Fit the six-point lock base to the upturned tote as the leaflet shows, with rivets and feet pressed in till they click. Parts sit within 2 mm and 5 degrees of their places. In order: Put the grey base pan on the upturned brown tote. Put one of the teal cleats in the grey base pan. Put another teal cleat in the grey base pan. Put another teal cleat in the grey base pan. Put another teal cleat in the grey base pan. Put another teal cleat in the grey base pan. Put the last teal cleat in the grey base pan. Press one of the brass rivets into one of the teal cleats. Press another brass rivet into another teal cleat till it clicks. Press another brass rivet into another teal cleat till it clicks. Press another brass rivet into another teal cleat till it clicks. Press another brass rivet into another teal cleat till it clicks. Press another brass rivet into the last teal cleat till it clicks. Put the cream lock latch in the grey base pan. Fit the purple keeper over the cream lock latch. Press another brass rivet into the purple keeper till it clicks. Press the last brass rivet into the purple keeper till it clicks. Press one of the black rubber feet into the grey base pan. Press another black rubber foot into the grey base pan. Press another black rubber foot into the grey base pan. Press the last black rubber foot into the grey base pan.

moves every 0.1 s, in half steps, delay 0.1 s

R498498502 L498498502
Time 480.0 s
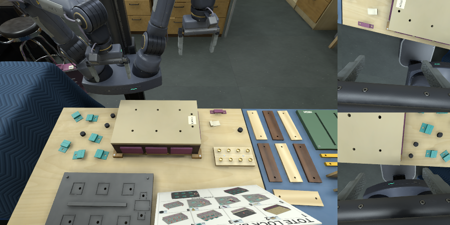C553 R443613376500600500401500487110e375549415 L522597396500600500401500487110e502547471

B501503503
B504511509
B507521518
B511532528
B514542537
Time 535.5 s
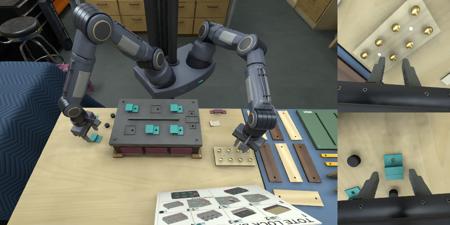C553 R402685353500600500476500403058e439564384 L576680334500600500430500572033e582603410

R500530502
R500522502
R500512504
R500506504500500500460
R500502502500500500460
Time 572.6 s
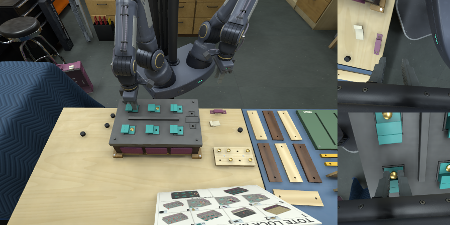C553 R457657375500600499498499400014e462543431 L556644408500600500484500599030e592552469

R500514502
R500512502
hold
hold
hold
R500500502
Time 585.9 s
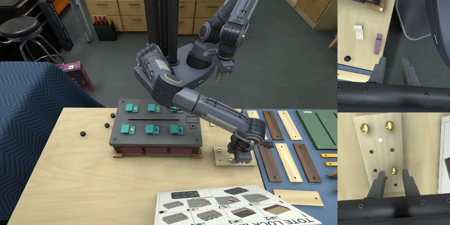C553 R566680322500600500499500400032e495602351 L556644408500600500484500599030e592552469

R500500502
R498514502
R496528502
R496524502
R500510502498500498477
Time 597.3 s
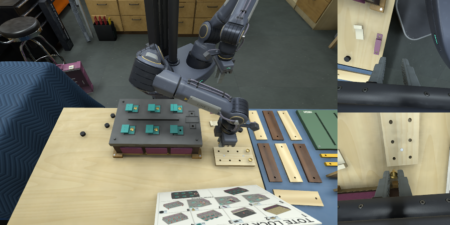C553 R549664335500600499499499400014e474582357 L556644408500600500484500599030e592552469

R429410521
R421420524
R407450528
R393482531
R389506533e425464565
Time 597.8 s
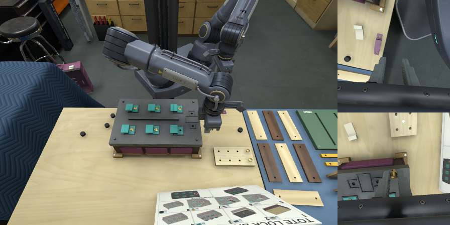C553 R531646340501600499499499400014e459570368 L556644408500600500484500599030e592552469

R401518530
R429524521
R458524512
R484516507
hold
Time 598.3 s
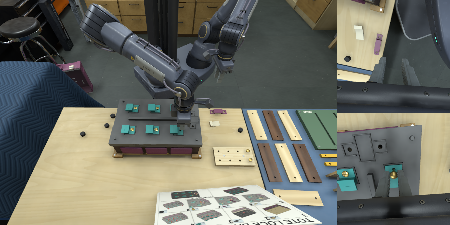C553 R509651345500600500499500400014e445563381 L556644408500600500484500599030e592552469

hold
hold
R498500502
R498504502
R500508502
R500512502
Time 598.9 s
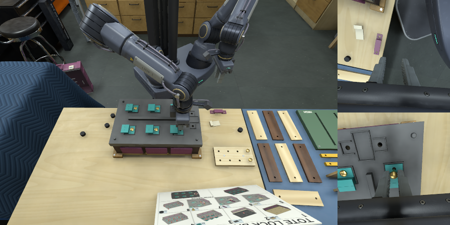C553 R508652345500600500499500400014e445563380 L556644408500600500484500599030e592552469

R500516502
R500518502
R500518502
R500518502
R500516502
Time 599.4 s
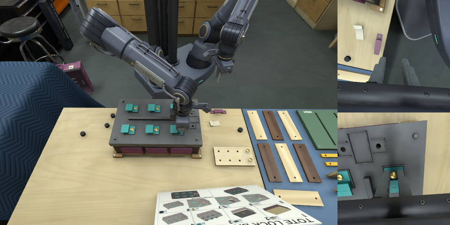C553 R508657345500600500499500400014e445565378 L556644408500600500484500599030e592552469

R500510502
R500506502
hold
hold
R500500502
R500496502
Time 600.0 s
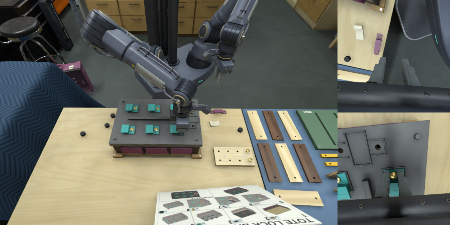C553 R509658345500600500499500400014e446566377 L556645408500600500484500599030e592553469

R500494502
hold
hold
R500496502498500500514 L497504488
R500498502498500500510 L497514470498500500518
L496540452
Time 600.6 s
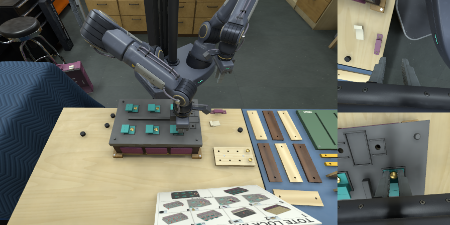C553 R509658345500600499499499400014e446565378 L556645406500600500484500599030e592554466

L493566440500500500500
L491582432
R498496502 L491586430
R498482502 L493586430
R496468500 L493582432
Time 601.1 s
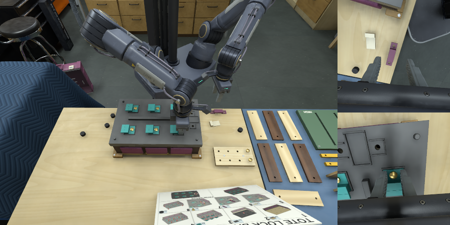C553 R508658345500600499499499400024e446565379 L554664389500600501484499599048e592565442

R479460485500508500500 L493580434
R458460466500518500506e483492521 L495574440
R440466451500526500500 L496558456
R429472443500530500500 L499540474
R425476439500532502500 L498520490
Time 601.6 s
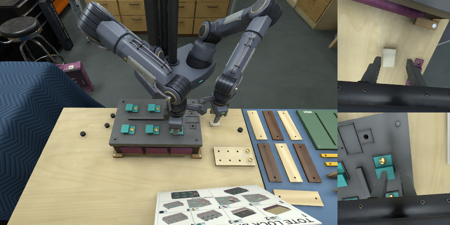C553 R499649337500600499485499401024e442562384 L553682374500600501484499599048e589578426

R427478439500532500500
R431480443500530500500
R440482451500526500500
R454492464500520502500
R471502479500512502500
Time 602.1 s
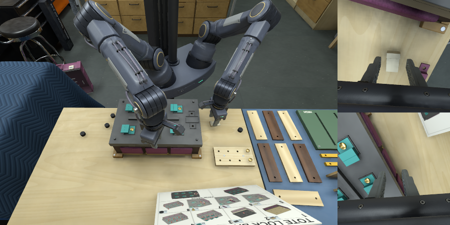C553 R482644321500600500460500408030e440563384 L553684374500600500484500599048e589579426

R490504492
hold
R500498502
hold
L500500502
L500514502
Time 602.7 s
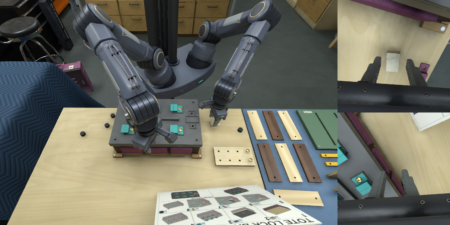C553 R479645319500600500457500410030e440564383 L553684374500600500484500599048e589579426

L500526500
L500530500
L498524502
L500514502
L500508502500500500460
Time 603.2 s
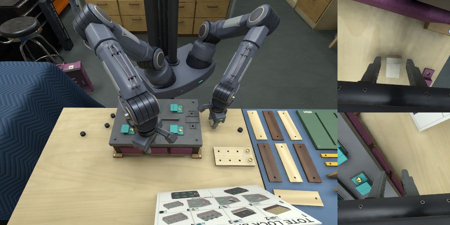C553 R480645319499600500457500410030e440564383 L553690373500600500484500599048e588582423

L500504502500500500460
L500502504500500500460
L500500504498500500460
L502498502498500500469
hold
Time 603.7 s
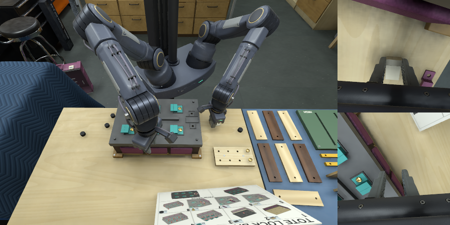C553 R480645319499600500457500410030e440564383 L553691373500600499484501599029e588582423

hold
hold
hold
L496474502500492500500
L494448500500484500500
L492438498500474500500e495472518
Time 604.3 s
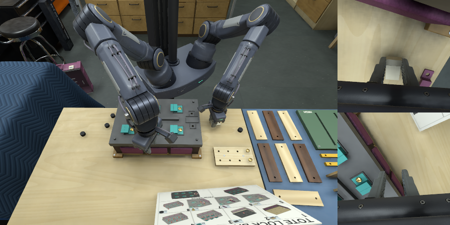C553 R480645319499600500457500410030e440564383 L552686373500600499479501598029e588579425

L490442496500466500500e493476514
Re494506496 L488444497500460500500
L488444497500460500500
L488446497500460500500
L488446497500460500500
